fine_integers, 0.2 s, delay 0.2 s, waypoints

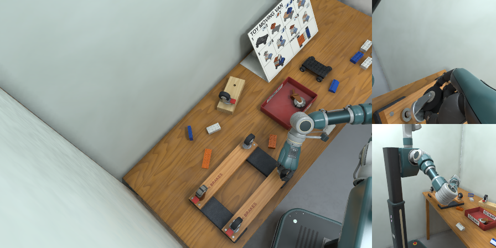R 297 -158 131, 20 23 -95, -19 96 20, 27, tips 12 23 123, 16 85 124, 6 46 63, -10 43 56, -22 41 51. Base. Camera 358 271 1413, 28 -34 -90, -91 -38 -14
29693,-15815,13150,-2430,28943,3231,2734,1245,2279,12311,1634,8464,12426,607,4563,6264,-987,4273,5591,-2180,4137,5109,0,0,0

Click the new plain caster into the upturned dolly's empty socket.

29717,-15771,12326,-2425,28929,3234,1219,1736,6047,10830,2109,3240,10685,605,4560,6258,-1004,4163,5616,-2113,4050,5182,-22,-63,-9
